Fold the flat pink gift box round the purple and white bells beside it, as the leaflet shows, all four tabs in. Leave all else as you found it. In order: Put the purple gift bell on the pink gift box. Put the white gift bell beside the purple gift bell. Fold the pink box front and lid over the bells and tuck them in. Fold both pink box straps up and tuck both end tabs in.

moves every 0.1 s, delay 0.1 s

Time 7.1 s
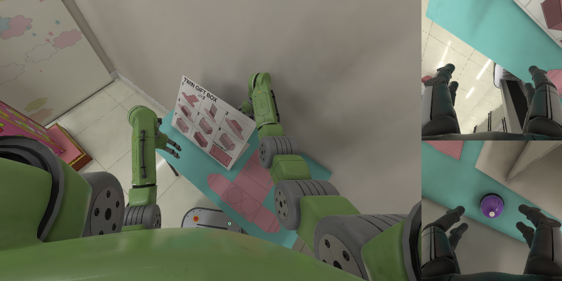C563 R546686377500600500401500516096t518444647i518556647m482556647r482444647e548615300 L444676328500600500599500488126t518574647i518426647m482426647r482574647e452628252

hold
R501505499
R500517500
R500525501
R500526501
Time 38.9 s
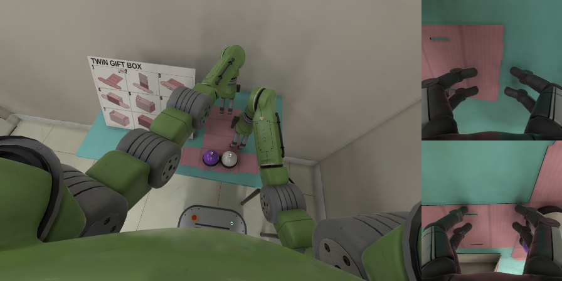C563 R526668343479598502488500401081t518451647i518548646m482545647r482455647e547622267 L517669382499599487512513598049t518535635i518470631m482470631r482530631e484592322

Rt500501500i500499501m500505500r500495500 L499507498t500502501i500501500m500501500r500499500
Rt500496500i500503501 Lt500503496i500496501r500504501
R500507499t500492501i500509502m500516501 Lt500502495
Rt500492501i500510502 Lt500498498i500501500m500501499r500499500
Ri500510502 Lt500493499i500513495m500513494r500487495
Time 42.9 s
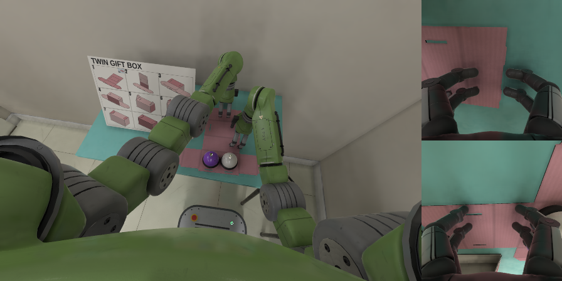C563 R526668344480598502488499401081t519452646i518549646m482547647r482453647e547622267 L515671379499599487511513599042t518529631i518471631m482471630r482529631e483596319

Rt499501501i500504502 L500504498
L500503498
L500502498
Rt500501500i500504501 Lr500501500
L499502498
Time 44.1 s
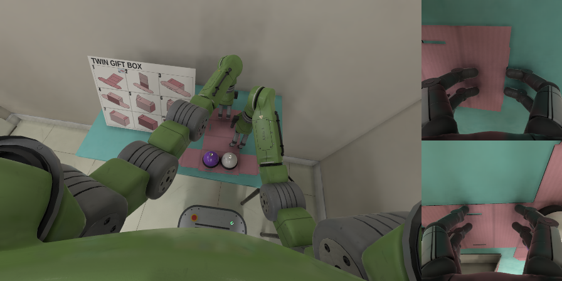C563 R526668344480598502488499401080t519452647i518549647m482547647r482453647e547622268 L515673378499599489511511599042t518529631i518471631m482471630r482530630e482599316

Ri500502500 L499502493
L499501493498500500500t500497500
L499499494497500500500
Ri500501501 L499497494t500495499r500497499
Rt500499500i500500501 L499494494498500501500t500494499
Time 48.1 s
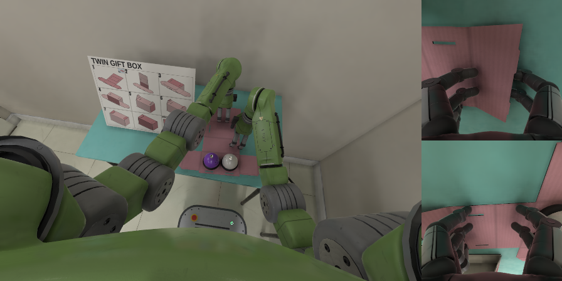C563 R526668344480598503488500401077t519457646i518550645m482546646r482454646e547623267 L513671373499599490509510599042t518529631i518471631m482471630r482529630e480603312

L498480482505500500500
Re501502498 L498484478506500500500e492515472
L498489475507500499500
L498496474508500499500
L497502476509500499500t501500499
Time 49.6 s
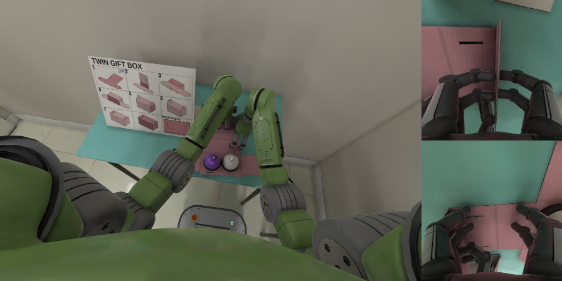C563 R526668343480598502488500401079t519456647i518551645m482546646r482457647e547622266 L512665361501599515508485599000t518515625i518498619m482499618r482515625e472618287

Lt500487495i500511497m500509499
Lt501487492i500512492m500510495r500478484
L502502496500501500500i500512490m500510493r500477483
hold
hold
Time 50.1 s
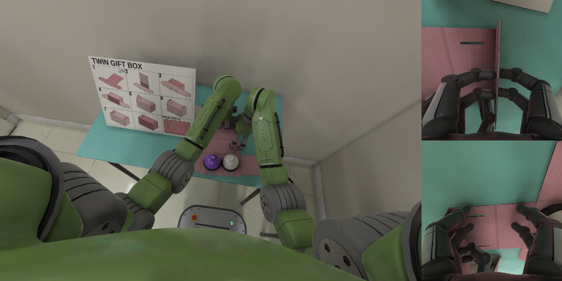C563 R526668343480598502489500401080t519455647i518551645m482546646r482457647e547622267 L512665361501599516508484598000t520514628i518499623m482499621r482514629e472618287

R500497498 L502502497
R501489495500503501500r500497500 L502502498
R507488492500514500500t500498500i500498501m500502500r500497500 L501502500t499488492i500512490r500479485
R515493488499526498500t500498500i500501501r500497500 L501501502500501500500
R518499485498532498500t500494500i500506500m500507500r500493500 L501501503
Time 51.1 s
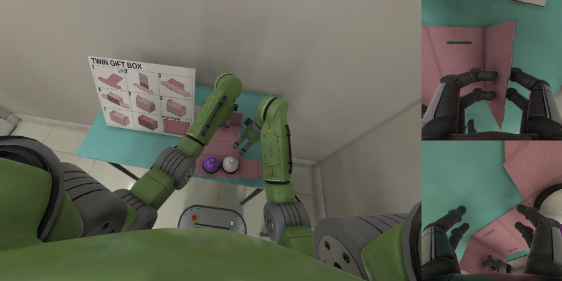C563 R539665334491599510421499438091t519446647i518554647m482554647r482446647e548626254 L513665364502599515510485598000t519513628i518498621m482499619r482513628e473617289

R519500486498533496500t500494500i500506500m500506500r500494500 L501498505
R518501486497533497500t500498500i500501500m500501500r500499500 L501499503501501500500
R519500486497533497500t500493500i500507500m500507500r500494500 L500499503t500489492i500513491
R517500487498531497500t500494500i500507500m500507500r500493500 L500499502
R511500492499520498500
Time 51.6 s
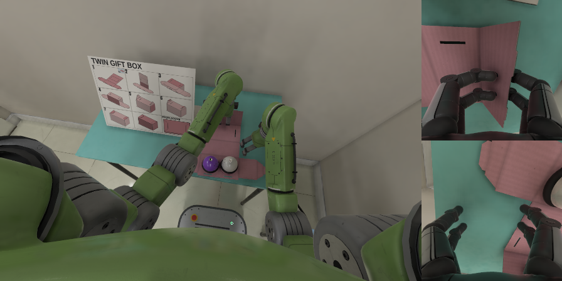C563 R550665327502600508400502492107t519438647i518561647m482562647r482439647e549628249 L514665367502599516511484598000t519512629i518499619m482499619r482512629e474616291

Li500512493
Li500510495
Li500509497
Li500503503m500509498
Lt500482489i500508506m500510504r500476482
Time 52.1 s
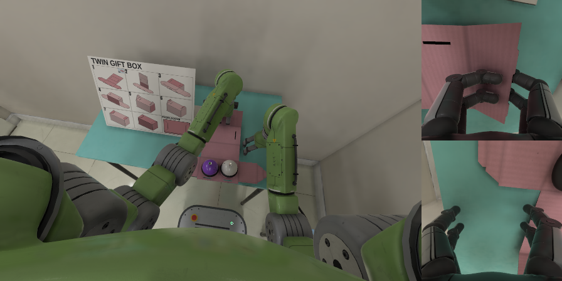C563 R551665326503600507400503499112t519436647i518564647m482564647r482436647e549628249 L514665366502599516511484598000t519510628i518507613m482505613r482509628e474616291

Lm500508506r500476482
Lt500482488i500508505m500507506r500476481
Lt499481485i500509503m500507505r500474477
Lt499480484i500508504m500507505r500474476
Li500506506r500474475
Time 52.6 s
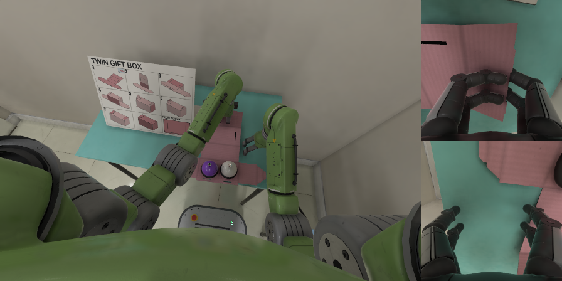C563 R551665326503600507400503498112t519436647i518564647m482564647r482436647e549628249 L514665366502599516512484598000t518505631i518513612m482512612r482505631e474616291

R500496501500496500500 Lt500480482i500505507m500506506r500473474
R501492504500490501500 L500499500
R501488506501485501500 L500500503t500480481i500504508m500504508r500473472
R500487507501483501500 L501500505
R498488508502483501500 L501500507t501479480i500503510m500502510r500473471
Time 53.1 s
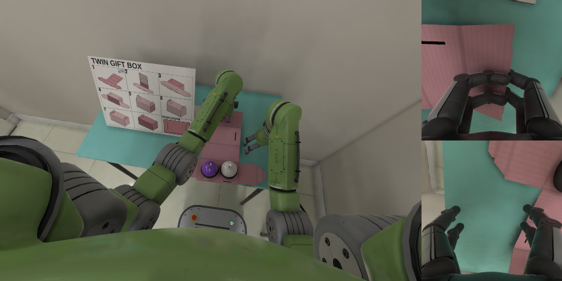C563 R551661329500600508402502480112t519436647i518564647m482564647r482436647e549625251 L514665368502599516512484598000t517503632i518516611m482517611r482502631e474616292

R496490509501483502500 L501499508
R493493509501481502500t500501500m500499500 L501499509t501479479i500502510m500501511r500473470
R490495509502478502500t500509501i500489502m500488502r500511502 L502499510
R486498509502476502500t500503500i500498500m500498500r500501500 L501500511i500501511m500500512r500472468
R482500511502475502500t500502499i500498499m500497499r500502499 L501500512500500500500
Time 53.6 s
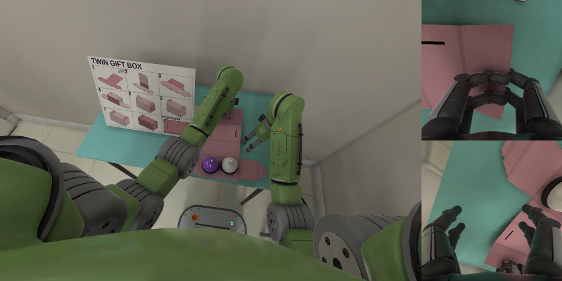C563 R547659334494599509415500447101t519442648i518558648m482558648r482441648e549623255 L515665373502599515512484598000t519503632i518516612m482517611r482502632e476614296

R480501512502475502500t500500499i500500499m500499499r500500499 L502499512
R479501511502475503500i500498499m500497499r500503499 L502499511t499479477i500501512r500472467
R479501511502476503500t500503500i500496500m500496500r500504500 L501500510i500500512m500499513
R479501511502476503500t500504500i500496500m500496500r500504500 L501500509
R479501512502475502500i500495500m500495500r500504500 L501499508
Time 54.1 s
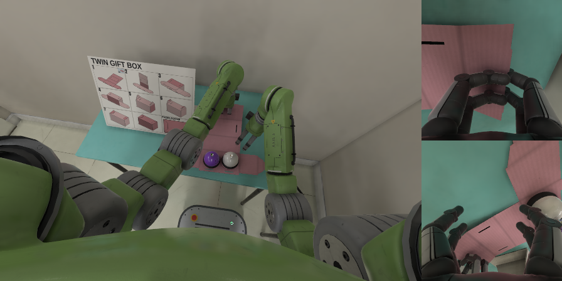C563 R537659339486599508443498418098t519443647i518557647m482555647r482443647e549621260 L516666378502599515512485598000t518503632i518516612m482517611r482502632e478611301

R480501512502475502500t500503500i500496500m500495500r500504500 L501499507t500478476i500499513m500498514r500472466
R479501511502475503500t500504500i500496500m500495500r500504500 L501500505
R479501511502476503500t500503500i500495500m500496500r500504500 L501499503
R485500508502482502500t500503500r500504500 L500499501i500499514m500497515r500472465
R492499504502491501500t500503500i500497500r500504500
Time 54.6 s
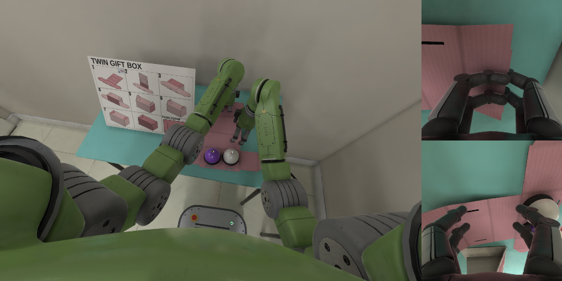C563 R526660346480598502486499401085t519449647i518549647m482548647r482449647e546619270 L516666382502599515512485598000t518503632i518516612m482517612r482502632e479609304

R498499500t500503500i500498500 Lt500478475i500498515m500497516r500472464
Rt500503500i500494500m500493500r500506500
Rt500511500i500481499m500481499r500518499
Rt500501500i500497500m500497500r500503500 Lt502478474i500497516m500496517r500472463
R500501499i500506500m500507500r500495500e500497501 Lt502483483i500499509m500498510r500477475
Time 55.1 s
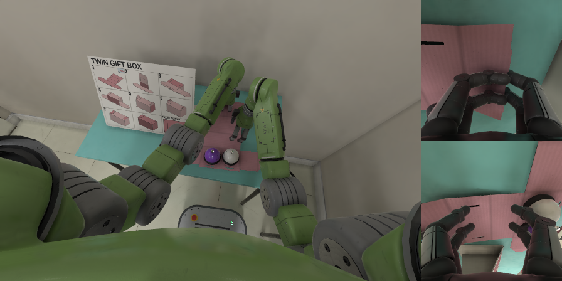C563 R526660346479598503488500401065t519457647i518538646m482537646r482461647e546619270 L516666382502599515512484598000t517502632i518516612m482517612r482502632e479609304

R500505498 Lt500495496i500500503m500500503r500491494
R500510496 Lt497501500i500499500m500499500r500499500
R500513495 Lt498502500r500501500
R500511496 Lt499502499i500498501m500498501r500501499
R500511498500499500500r500499500 Lt500502499i500497502m500497502r500502499
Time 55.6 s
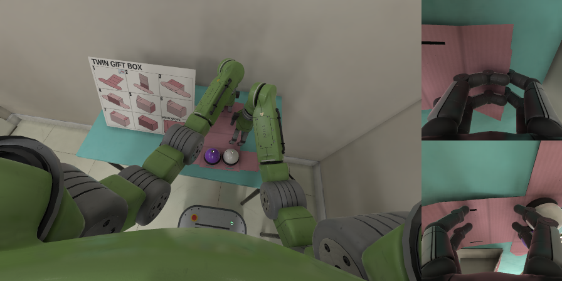C563 R526666345479598503488500401078t519453647i518547647m482547647r482453647e546621268 L516667382502599515512484598000t517505633i518515611m482516610r482504633e479609304

R499510499 Lt500506499i500488507m500488507r500507498
R499508499 Lt501512498i500474515m500474515r500513497
R499506499 Lt501518497i500464517m500463517r500518496
R499506499t499500500 Lt501523497i500455513m500454513r500522495
R500507498 Lt501520499i500457505m500459506r500523496
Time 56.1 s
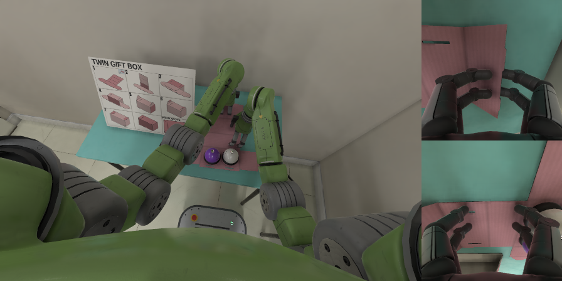C563 R526669345479598502489500401080t519452646i518548646m482547646r482453647e546622268 L516667382502599516512484598031t518526630i518479629m482479628r482523629e479609304

R500507498 Lt500509502i500483503m500484504r500512502
Lt500500502i500500502m500500502r500503504
Li500509501m500508501
Ri500499502
Rt501500500 L500500499499500500500t500498499r500498500
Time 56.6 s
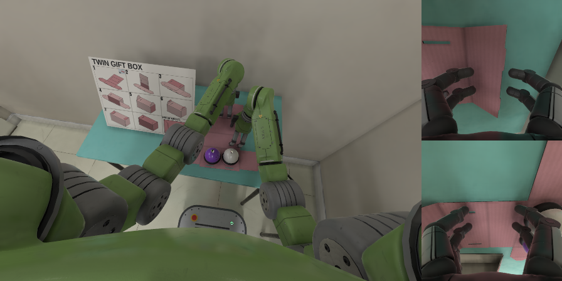C563 R526669346480598502488500401080t518452646i518548646m482547646r482453647e546622269 L516667382502599515512484598052t518533632i518466632m482466632r482534632e479609304

L499503496493500501500t500496500i500507499m500506499r500493499
L499506493487500502500t500498499i500504499m500503499r500496499
Rt500500501 L499507492485500502500t500499501i500504499m500504499r500496499
Ri500499502 L499505492486500501500t500494497i500510496m500511496r500490496
L498497491491500501500t500497499i500504500m500505500r500496500
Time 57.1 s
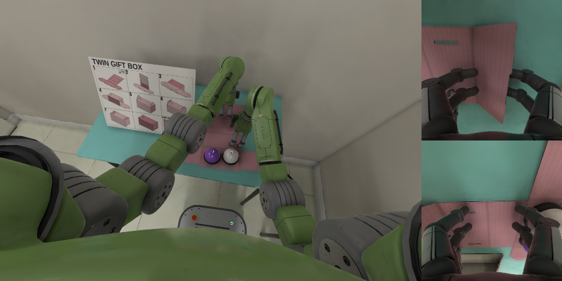C563 R526669346480598502489500401080t519453647i518549646m482547646r482453647e546622269 L516670378499600496512504599040t518529631i518473630m482473630r482527630e481602312

Ri500498502 L498489491t500495500i500504501m500504501r500496501
Rt500499500 L498487488500500500500t500497501i500503502m500503502r500497502
L498489487502500499500t500494500i500504500m500505500r500495500
L498494487503500499500t500490500i500505500m500505500r500494500
Ri500498501 L498497488504500500500t500489500i500505500m500505500r500500499
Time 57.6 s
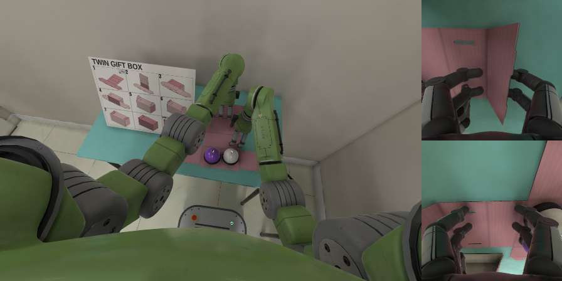C563 R526669346480598502489499401080t518452647i518548647m482547646r482453647e546622269 L515665373500600496512504599025t518520631i518480630m482480631r482521631e480604307

L499500489506500500500t500495500i500505500m500505500
L499502490508500499500t500506500i500505500m500505500r500502500
L499502493506500499500i500505500m500505500
Rt500499499 L499501497504500500500t500499499i500502499m500503499r500497499
L500500500502500500500t500490496i500508495m500508495r500489495
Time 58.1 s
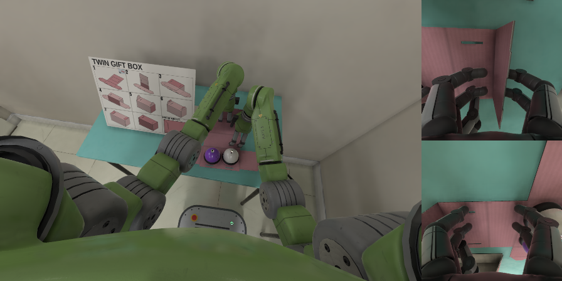C563 R526669346480598502489499401080t518452647i518548646m482547646r482453647e546622269 L515665370501600507512493599019t518521631i518486630m482487631r482521631e477610299

L500500500502500500500t500485492i500515490m500515489r500481490
Lt500486492i500517489m500517488r500481489
Lt500492495i500511493m500511493r500488493
Rt500500501 Lt500491497i500512495m500513494r500487495
Ri500497502 L500500499i500511495
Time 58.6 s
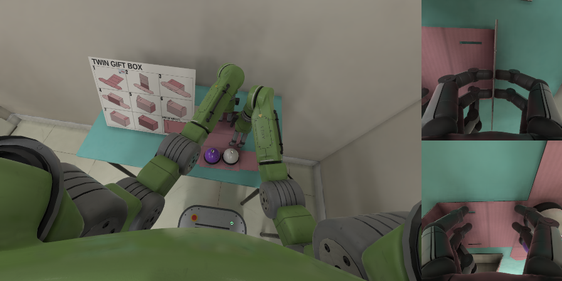C563 R526669346480598501489499401080t518452646i518548646m482547646r482453647e546622269 L515665370501600508512491599000t518510627i518495625m482495625r482510626e477611297

L500500500499500500500t500493497i500509495m500510495r500490495
L500501502494500500500t500496498i500506497m500506497r500493497
R500505498 L500502504488500501500t500498499i500502498m500503498r500497498
R500497499i500498501 L501502505485500502500t501500500i500499500m500501500r500499500
R502490498501503500500t500498500i500502501m500503500r500497500 L500502505486500502500t500501501i500498501m500499501r500502501
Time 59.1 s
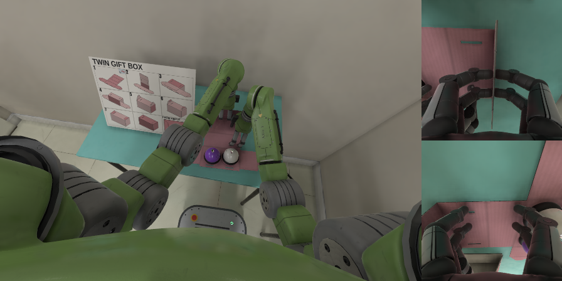C563 R526668345480598501489499401078t518452647i518546648m482547646r482453647e546621269 L515665371500600495512505599000t518510628i518495626m482495626r482510627e479604306

R510490495501514499500i500503500 L500501502492500501500t500502502i500497502m500498502r500503502
R519494490500524498500t500497500i500505499m500503500r500497500 Lt500502502i500497502m500497502r500504502
R523498487499529498500t500496500i500505499m500504500r500496500 L499498497500500500500t500499501i500499502m500500502r500500501
R524498487498530498500t500497500m500503500r500497500 Lt500498500m500500501
R523500488498530497500t500495500i500505500m500505500r500495500 Lt500499501i500496503m500496502r500498502
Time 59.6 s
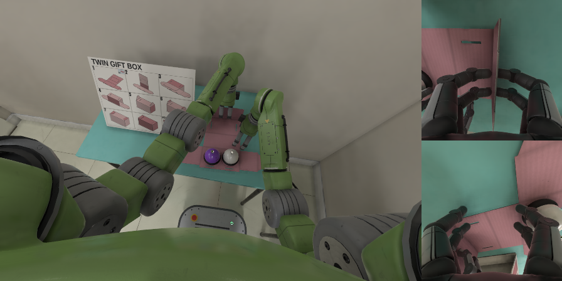C563 R535666341484598507451499413088t518447647i518552647m482552647r482448647e548624262 L515665371499599488512513598002t518511630i518492629m482494629r482512629e481600310

R498500501500498500500t500498500i500502500m500502500r500498500
Rt500495500i500506500m500505500r500495500 Lm500495501
Rm500504500r500496500 Li500499500m500498501
R499500499500499500500
R499499498
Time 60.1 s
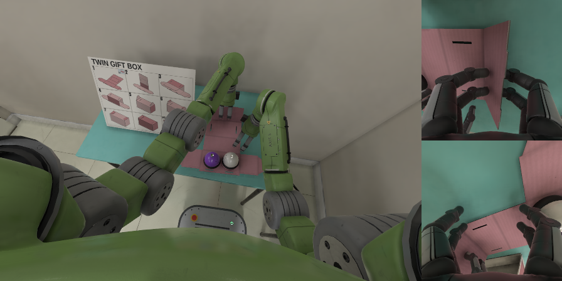C563 R535666341484598507453499412100t518442647i518558647m482557647r482443647e548624262 L515665371498599487512513598006t518511631i518489631m482489631r482511631e481600309

R500499497500501500500m500501500
R507500493499512499500t500494500i500506500m500506500r500494500
R515500486499526498500
R519500482498534497500
R518500481497536496500
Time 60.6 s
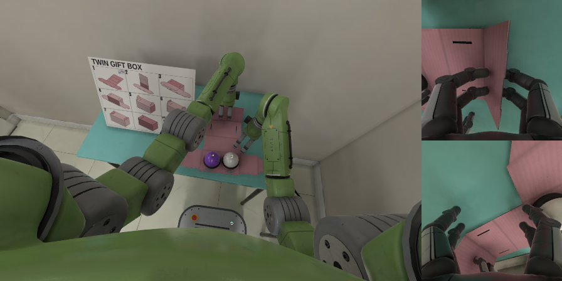C563 R540666337489599510429499430112t518436647i518564647m482563647r482437647e549625256 L515665371499599487512513598006t518511631i518489630m482489631r482511631e481600310

R516500482497533496500
R515500482498528497500
R514500483498525498500
R513501482498525498500
R512501482498525497500
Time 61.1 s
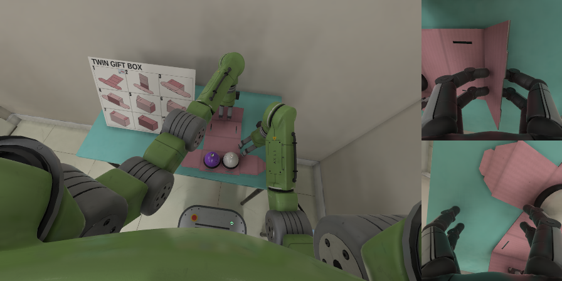C563 R548666328498600509403501474113t518436647i518564647m482564647r482436647e549627249 L515665371499599488512513599006t518511631i518489630m482489631r482511631e481600310

R511500483498524497500
R507503488498516498500
R503508495499507499500
R500509499
R499506500
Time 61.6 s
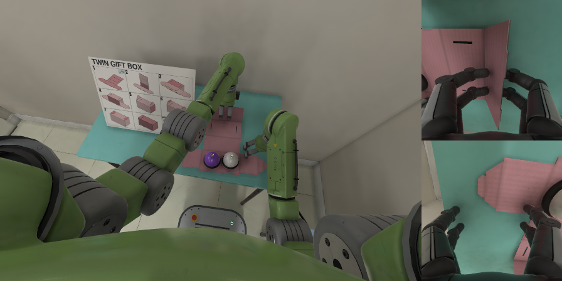C563 R552668324503600507400503498113t518436647i518564647m482564647r482436647e549629245 L515665371499599488512512599006t518511631i518489630m482489631r482511631e481600310

R499504499 L500499497497500500500
R500504499 L500499494494500501500
R500504499 L499499494492500501500
R499504499i500500499 L499499494492500501500t500498499i500501500m500502499r500498499
L499498496t500494499i500505500m500505499r500495499
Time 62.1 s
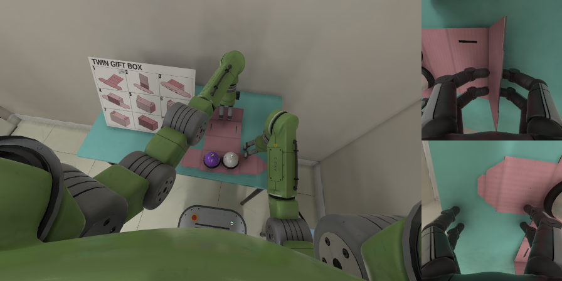C563 R552669324502600507400502498113t518436647i518565646m482564647r482436647e549629246 L515665369497598478512522597006t518511631i518489630m482489631r482511631e482595314

L499498497498500500500t500499500m500505500r500495500
Ri500500501 Li500505500m500505500r500495500
Lt500499499i500502499m500502499r500498499
Lt500493496i500509494m500508494r500491494
Lt500488492i500515488m500515488r500484488
Lt500488492i500518487m500518487r500481487
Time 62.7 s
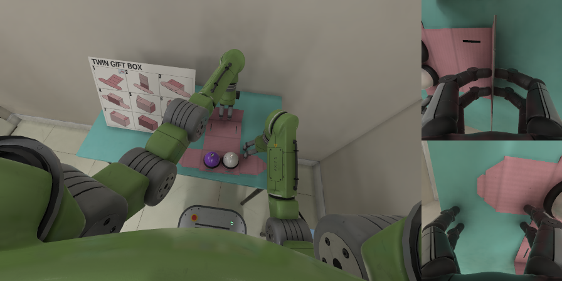C563 R552669324501600507400502498113t518436647i518564646m482564647r482436647e549629246 L515665368497597476511524596000t518508630i518493630m482494630r482508630e482595315

Ri500499501 Lr500482487
hold
L499501497507500499500
L498501494516500498500
L497501490522500497500
L497500488527500497500
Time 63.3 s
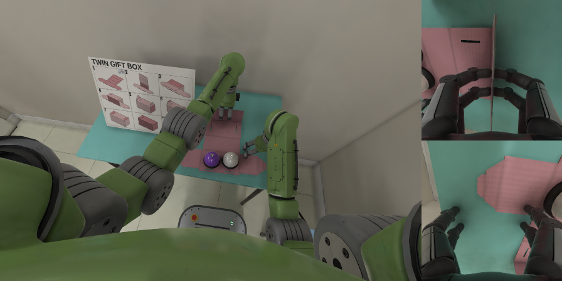C563 R551669324501600507400501497113t518436647i518565646m482564647r482436647e549629245 L515665367499600490512510599000t518507630i518494630m482494630r482507630e478604302

L497501487531500496500
L497501486532500496500
Ri500499502 L497502487532500496500
L498503487532500496500
L498504488531500496500
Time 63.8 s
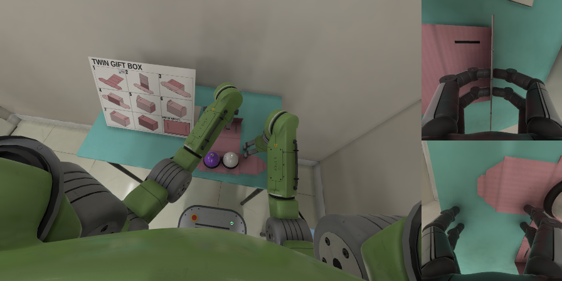C563 R552669324501600507400501498113t518436647i518564647m482564647r482436647e549629246 L514665364504593537510462592000t518507630i518494630m482494630r482507630e468621278

L498504489529500496500
L499502490525500497500
Ri500498500 L499496492518501498500
L500489493510501499500
L500484493
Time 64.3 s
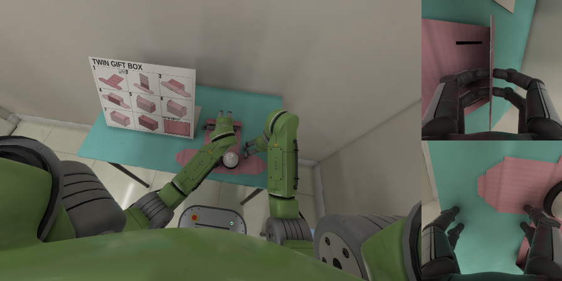C563 R552669324501600507400501497113t518436647i518564647m482564647r482436647e550629246 L514664361508566575507425565000t518507630i518494630m482494630r482507630e456632258

L500482493499500500500
L500488494
hold
hold
L500499497
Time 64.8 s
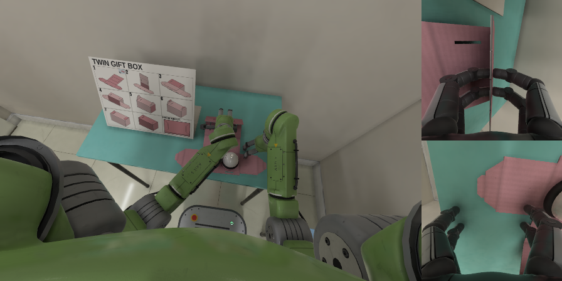C563 R552669324501600507400501497113t518436647i518564647m482564647r482436647e549629246 L513659359508565575507424565000t518507630i518494630m482494630r482507630e455631257

L498491490503500500500
L496482482507499499500
L495478476508499499500
L496478475508500499500
L496481472508500499500
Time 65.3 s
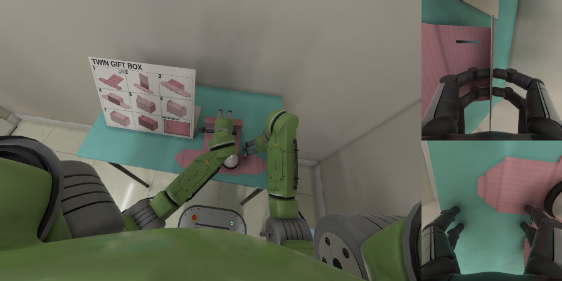C563 R552669324501600507400501497114t518436647i518565646m482564647r482436647e549629246 L512651352508558581506419558000t518507630i518494630m482494630r482507630e449630251

L496485469508500499500
Ri500497501 L496487466507500499500
Ri500496501 L496488468507500499500
L497492480
hold
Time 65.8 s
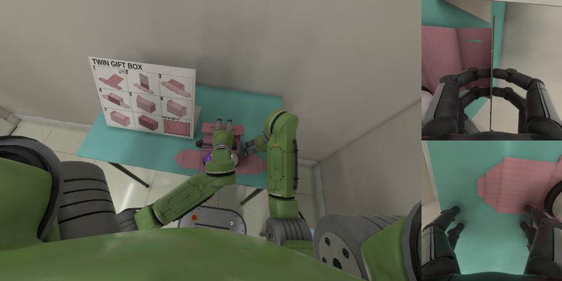C563 R552669324501600507400501498114t518436647i518565646m482564647r482436647e549629246 L511643337509547588504412547000t518507630i518494630m482494630r482507630e438629247

L499499499
hold
Ri500495501 L499499498
L498494491500500500500
R500503499500499498500 L496488482500499500500
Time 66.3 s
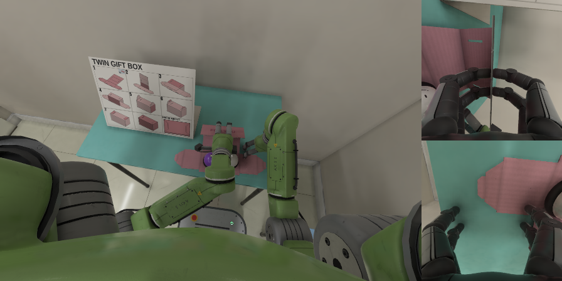C563 R551670324501600507400501498114t518436647i518566646m482564647r482436647e549629246 L510642335509547588504412547000t518507630i518494630m482494630r482507630e437629247

R497503502501495498500i500494502 L495485477
R494502506501490498500 L496484475
R494502508501486498500 L496484467
R494503508500484498500i500494502 L496485460
R494503508500483498500e499499503 L496491462e490502512
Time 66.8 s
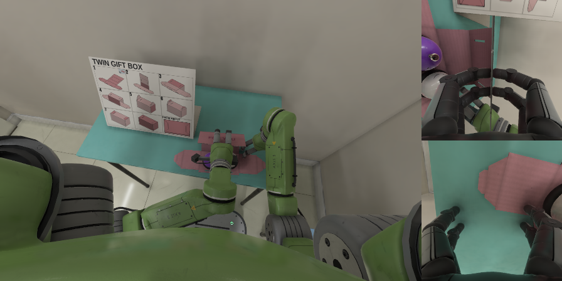C563 R550669327500600507401501483113t518436647i518564646m482564647r482436647e549629248 L509635322508547588504412547000t518507630i518494630m482494630r482507630e433627248

R494503508501483498500i500494502e499497504 L497496468e495506512
R494503507501483498500 L498500472e497504511
R493503507501483498500 L498500474e498500511
R493503506501483498500 L499500482
R493503506502484498500 L500500492
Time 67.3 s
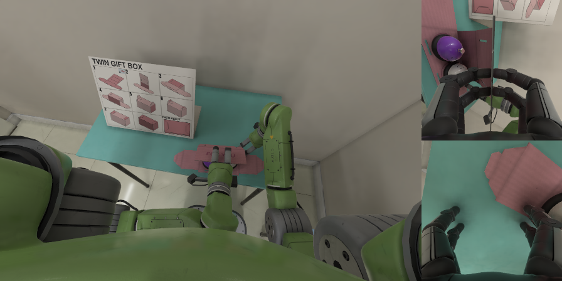C563 R546669331498600507412502453113t518435647i518564647m482564647r482436647e549626253 L507633306508547588504412547000t518507630i518494630m482494630r482507630e429627255

R492503506502484499500
R492503505502484499500 L500500498
R495503503501490499500
R498503501501496498500 L500499498
hold
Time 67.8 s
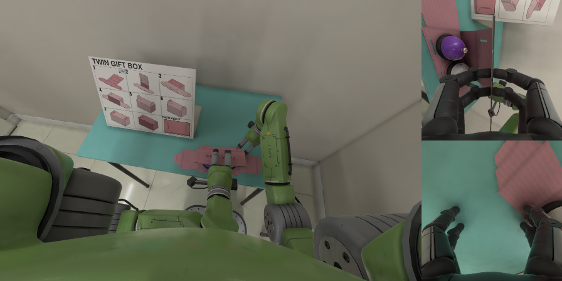C563 R543669333497600506423501436112t518435647i518564647m482564647r482436647e549625255 L507633305508547588504412547000t518507630i518494630m482494630r482507630e429627255

R500503499
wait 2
Lt500494496i500509494m500509494r500490495
Lt500499500i500501500m500501500r500499500
Ri500495501 Lt500501500i500499500m500499500r500501500
L500500499t500502500i500498500m500498500r500502500
Lt500502499i500498499m500498499r500502499
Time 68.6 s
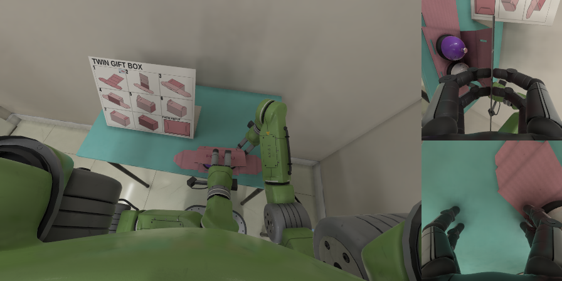C563 R543669333497600506423502436112t518435647i518564647m482564647r482436647e549625255 L507633305508547588504412547000t518508631i518492631m482492631r482508631e429627255

Lt500503499i500498499m500498499r500503499
R500503499502499499500 Lt500508500i500492500m500492500r500508500
Lt500514502i500487500m500486500r500513500
Ri500496502 Lt500516502i500483501m500483501r500517501
Rm500501500 Lt500517503i500481503m500481503r500518503
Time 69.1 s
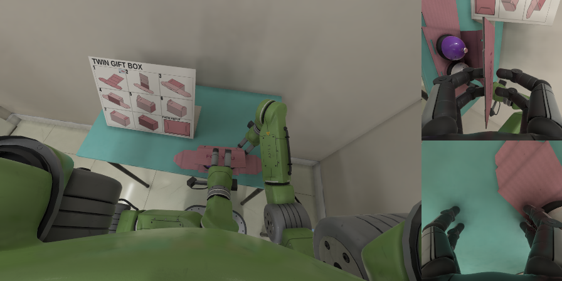C563 R543669333497600506423502436112t518435647i518564646m482563647r482436647e549626255 L507633305508547588504412547022t518520631i518482630m482482630r482518630e429627255

Lt500515508i500481511m500481511r500519511
Ri500496501m500502499 Lt500517515i500486514m500486514r500514514
Lt500513512i500487512m500487512r500511511
Lr500507506
Li500496502m500496502
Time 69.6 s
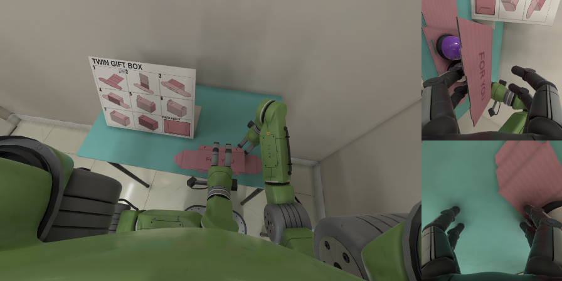C563 R543669333497600506423502436112t518435647i518564647m482563647r482436647e549626255 L507633305508547588504412547073t518545646i518456646m482456646r482543645e429627255

hold
hold
hold
Rm500503500 L499499499496500501500t500503500i500497500m500497500r500503500
L498498497488499501500
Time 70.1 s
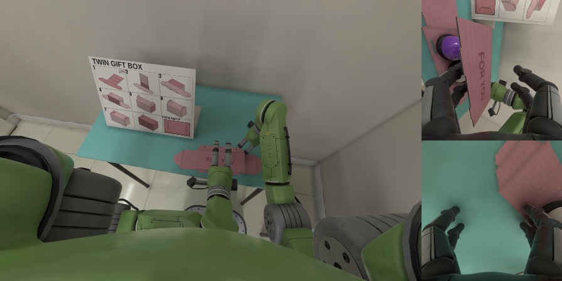C563 R543669333497600506423502436113t518435647i518564647m482563647r482436647e549626255 L507633305508547588504412547076t518546647i518454647m482454647r482546647e429627255

Rm500503499 L498499498482499502500t500505500i500495500m500495500r500505500
Rm500502499 L499502504479499502500i500496500m500496500r500504500
L500504509480500502500t500504500i500495500m500496500r500505500
Ri500496501 L501505511482500501500t500504500i500496500m500496500r500504500
L501506510484500501500i500496500m500496500r500504500
